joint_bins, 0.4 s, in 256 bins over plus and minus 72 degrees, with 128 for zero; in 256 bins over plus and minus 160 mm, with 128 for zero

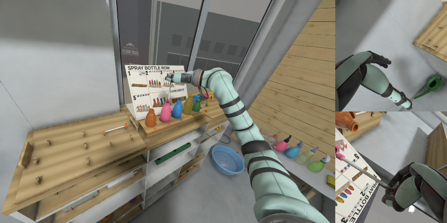R joints 51 69 7 102 102 -59 -68, 645 -333 268, 97 -7 -23, 9 99 7, 0, tips 15 30 90, 16 45 92, 5 36 57. L joints 34 112 34 103 150 -122 74, 411 372 336, 0 0 -100, -100 0 0, 81, tips 13 10 103, 18 -89 104, 3 -90 105. Torso joints 131. Base. Head -31 19. Camera 226 -48 415, 68 -49 -55, -50 -85 15

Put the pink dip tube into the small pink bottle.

118 122 132 132 123 134 122 0 128 128 128 128 128 128 128 128 128 128 128 128 128 128 128 128 255 128 128 128 128 128 128 128 128 128 128 128 128 128 128 128
